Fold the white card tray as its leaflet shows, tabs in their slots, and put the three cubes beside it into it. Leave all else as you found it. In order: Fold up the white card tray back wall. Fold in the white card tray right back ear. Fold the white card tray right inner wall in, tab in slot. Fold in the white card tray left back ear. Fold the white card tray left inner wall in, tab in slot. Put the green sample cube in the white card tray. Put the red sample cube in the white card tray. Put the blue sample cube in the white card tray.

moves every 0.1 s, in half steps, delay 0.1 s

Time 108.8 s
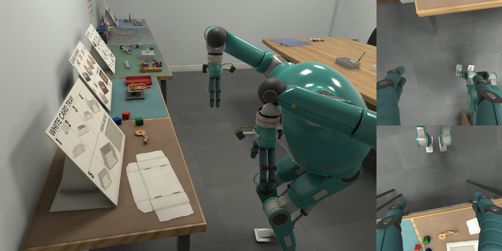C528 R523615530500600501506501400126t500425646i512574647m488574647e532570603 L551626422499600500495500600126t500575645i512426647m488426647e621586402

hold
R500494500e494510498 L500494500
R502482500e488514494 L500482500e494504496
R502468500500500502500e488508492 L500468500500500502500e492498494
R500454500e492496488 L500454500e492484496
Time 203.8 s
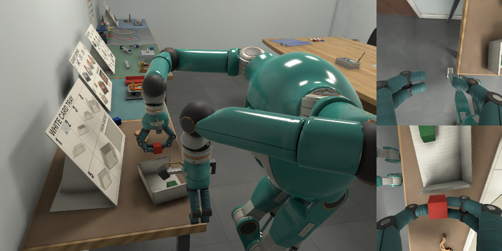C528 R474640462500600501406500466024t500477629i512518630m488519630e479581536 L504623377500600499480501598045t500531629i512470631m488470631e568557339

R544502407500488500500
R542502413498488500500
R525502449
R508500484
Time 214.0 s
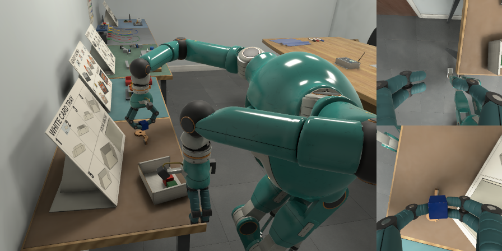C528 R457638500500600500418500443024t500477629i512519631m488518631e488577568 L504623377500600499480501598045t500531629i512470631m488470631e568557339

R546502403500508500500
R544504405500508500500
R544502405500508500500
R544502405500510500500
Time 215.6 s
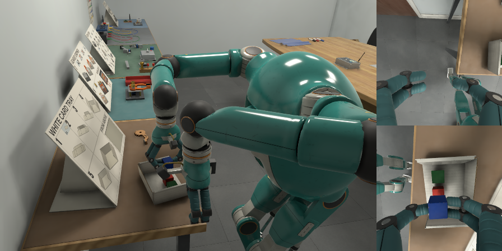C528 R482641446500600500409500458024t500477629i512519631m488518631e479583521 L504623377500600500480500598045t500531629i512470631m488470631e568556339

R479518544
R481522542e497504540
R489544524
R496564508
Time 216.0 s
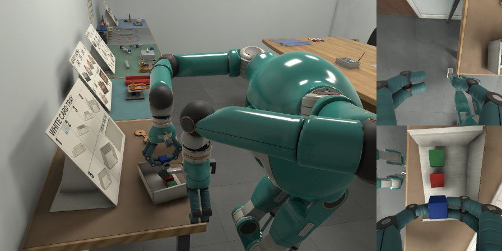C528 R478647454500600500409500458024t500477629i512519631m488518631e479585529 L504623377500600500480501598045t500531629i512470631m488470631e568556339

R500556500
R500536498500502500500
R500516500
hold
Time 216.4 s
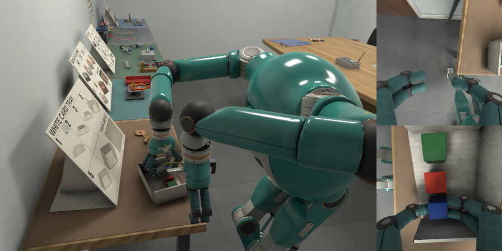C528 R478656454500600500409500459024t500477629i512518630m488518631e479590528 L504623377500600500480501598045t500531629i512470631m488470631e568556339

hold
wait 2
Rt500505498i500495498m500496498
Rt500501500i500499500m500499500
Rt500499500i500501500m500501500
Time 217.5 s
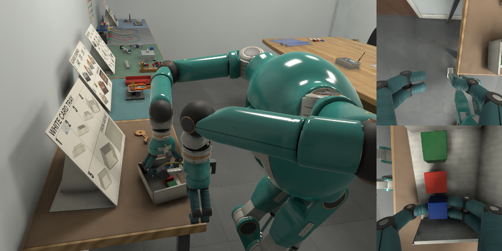C528 R478656454500600500409500459035t500472630i512524631m488524631e479590529 L504623377500600500480501598045t500531629i512470631m488470631e568556339

Rm500503500
Rt500501500
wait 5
R500498500
R500490500
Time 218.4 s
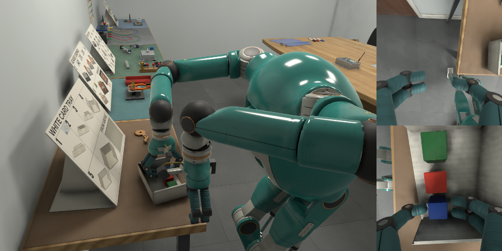C528 R478656454500600500409500459040t500471630i512528631m488528631e479590529 L504623377500600500480501598045t500531629i512470631m488470631e568556339

R500466500
R500444500
R500434500
R502434510e498458508
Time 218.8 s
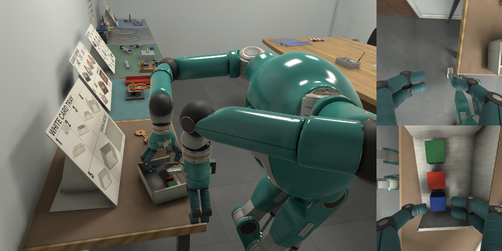C528 R478647454500600500409500459040t500471630i512528631m488528631e479585529 L504623377500600500480501598045t500531629i512470631m488470631e568556339

R509432540
R516434568
R520440580
R520450586
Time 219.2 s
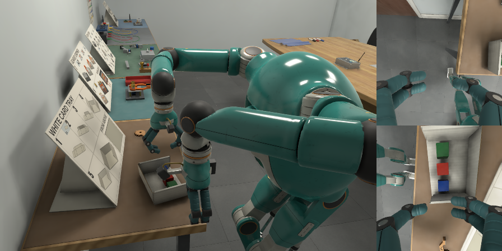C528 R480632465499600500409499459040t500471630i512528631m488528631e479576542 L504623377500600500480500598045t500531629i512470631m488470631e568556339

R522464593
R524476599
R524480601
R522484587
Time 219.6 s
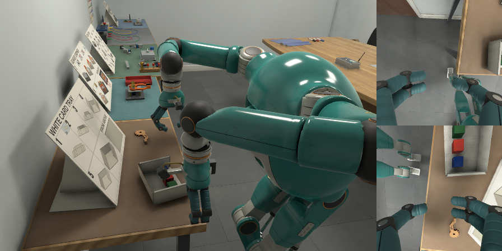C528 R485624486499600499409499459040t500471630i512528631m488528631e486572563 L504623377500600500480500598045t500531629i512470631m488470631e568556339

R513492546
R504498512
hold
hold
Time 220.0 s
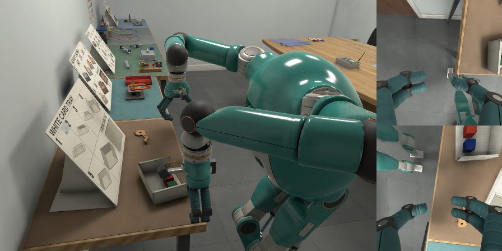C528 R488623495499600500409499458040t500471630i512528631m488528631e489571569 L504623377500600500480500598045t500531629i512470631m488470631e568556339

hold
hold
hold
hold
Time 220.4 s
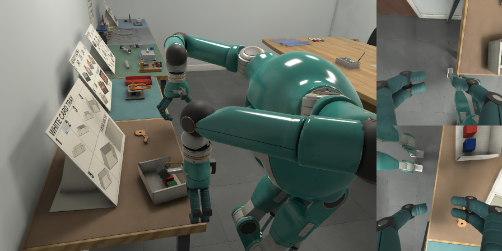C528 R488623495500600500409500459040t500471630i512528631m488528631e489571569 L504623377500600500480501598045t500531629i512470631m488470631e568556339

hold
hold
hold
hold
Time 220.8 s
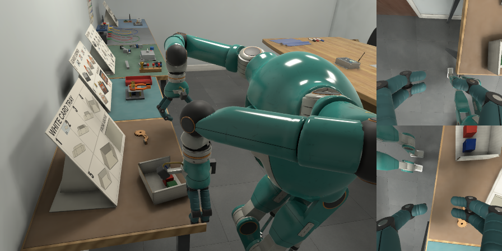C528 R488623494500600500409500459040t500471630i512528631m488528631e489571569 L504623377500600500480501598045t500531629i512470631m488470631e568556339

done
